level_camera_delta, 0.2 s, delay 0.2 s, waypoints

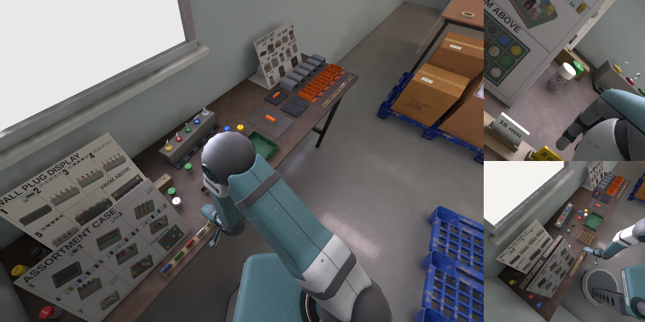R -129 869 316, -7 100 7, -70 -10 71, 10, tips 15 29 125, 15 65 126, 6 43 74. Base. Camera 910, 0 82 58, 100 0 0

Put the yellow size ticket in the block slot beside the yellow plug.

R500501500500500500493t500506500i501493500m500500499 B500500500
